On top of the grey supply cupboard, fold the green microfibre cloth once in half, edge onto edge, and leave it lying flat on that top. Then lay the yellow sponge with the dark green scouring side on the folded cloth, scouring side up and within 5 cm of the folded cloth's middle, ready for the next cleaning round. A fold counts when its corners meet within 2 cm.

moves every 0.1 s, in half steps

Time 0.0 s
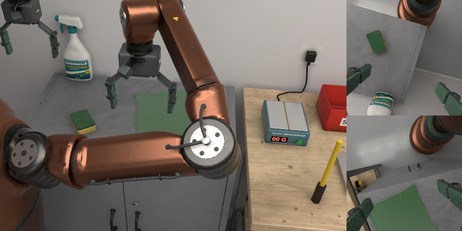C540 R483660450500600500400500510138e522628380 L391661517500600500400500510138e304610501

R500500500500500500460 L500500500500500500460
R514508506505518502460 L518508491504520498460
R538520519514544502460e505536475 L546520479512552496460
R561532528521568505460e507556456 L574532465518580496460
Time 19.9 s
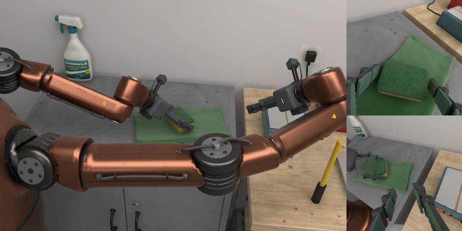C540 R569676477459571558582500558040e526647388 L511715507559571539555500416115e384650476

hold
hold
L495486498
L494464496
L487438493
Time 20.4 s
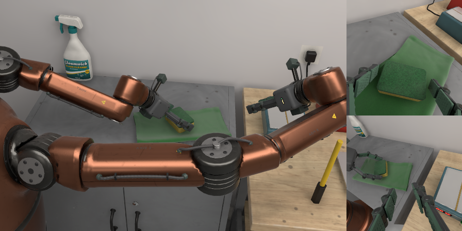C540 R569676477459571558582500558040e526647388 L510713507559571539555500416115e383649477

L480422487
L471414481
L461414475
L454418470
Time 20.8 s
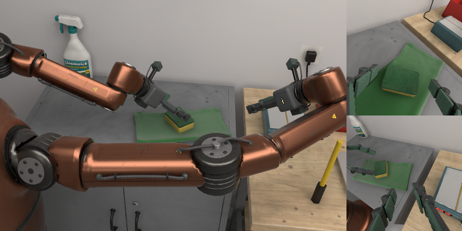C540 R569676477459571558581500558040e526647388 L506700504559571539555500416115e378639481

L446422464
L437430460
L431436456
L440452461
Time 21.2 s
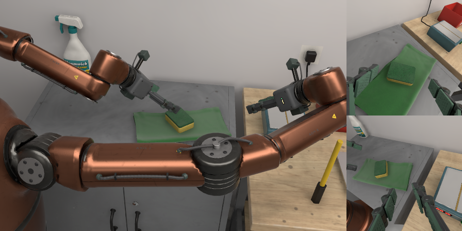C540 R569676476459571558581500558040e526647389 L496687498559570539555500416115e369628487

L462472474
hold
hold
L500500500
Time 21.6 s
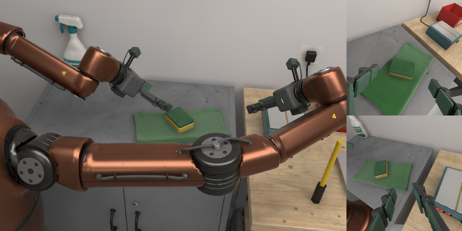C540 R569676477459571558581500558040e526647388 L492684495559571539555500416115e366625489

hold
hold
hold
hold
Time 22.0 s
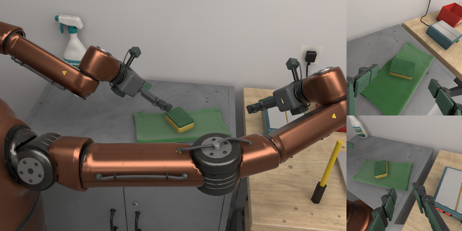C540 R569676477459571558582500558040e526647388 L492684495559571539555500416115e366625489

hold
hold
hold
hold
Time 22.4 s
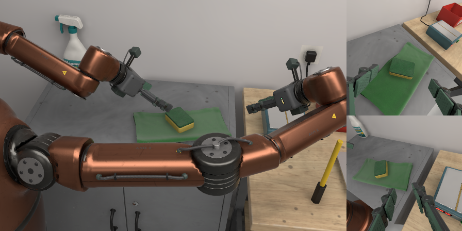C540 R569676477459571558582500558040e526647388 L492684495559571539555500416115e366625489

hold
hold
hold
hold
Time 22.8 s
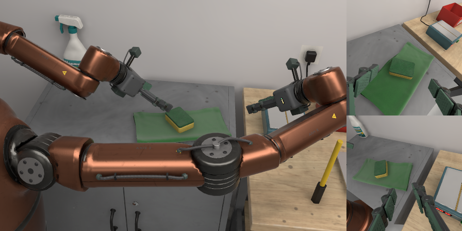C540 R569676477459571558582500558040e526647388 L492684495559571539555500416115e366625489

done
